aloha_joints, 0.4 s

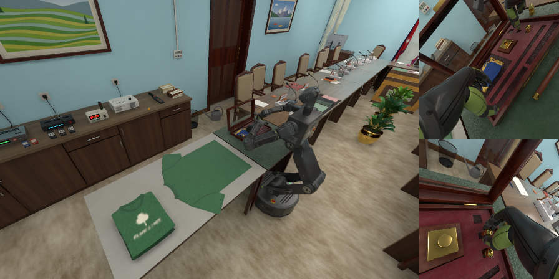R joints 69 32 -86 99 -144 97 -73, 523 -162 53, 0 -1 -100, 77 -64 0, 10, tips 15 33 124, 24 57 126, 6 58 125, -10 43 56, -22 41 51. L joints 50 53 -63 134 41 -75 49, 395 135 104, 0 -1 -100, -91 42 0, 56, tips 15 -11 124, 21 -83 125, 4 -82 125, -12 -83 122, -28 -85 109. Torso joints 378. Base. Camera -379 1450 1147, 57 -54 -62, -66 -75 4
[0.869, 0.934, -1.096, 2.337, 0.719, -1.317, 0.860, 0.58, 0.015, -0.011, 0.124, 0.021, -0.083, 0.125, 0.004, -0.082, 0.125, -0.012, -0.083, 0.122, -0.028, -0.085, 0.109, 1.209, 0.550, -1.508, 1.727, -2.516, 1.694, -1.282, 0.10, 0.015, 0.033, 0.124, 0.024, 0.057, 0.126, 0.006, 0.058, 0.125, -0.010, 0.043, 0.056, -0.022, 0.041, 0.051, 0.378, 0.000, 0.000, 0.000]

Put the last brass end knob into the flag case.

[0.873, 0.936, -1.103, 2.336, 0.718, -1.312, 0.863, 0.58, 0.015, -0.011, 0.124, 0.021, -0.083, 0.125, 0.004, -0.083, 0.125, -0.012, -0.083, 0.122, -0.028, -0.085, 0.109, 1.195, 0.541, -1.517, 1.716, -2.527, 1.683, -1.272, 0.00, 0.018, 0.048, 0.119, 0.022, 0.048, 0.123, 0.006, 0.053, 0.122, -0.011, 0.043, 0.056, -0.021, 0.041, 0.051, 0.379, 0.000, 0.000, 0.000]
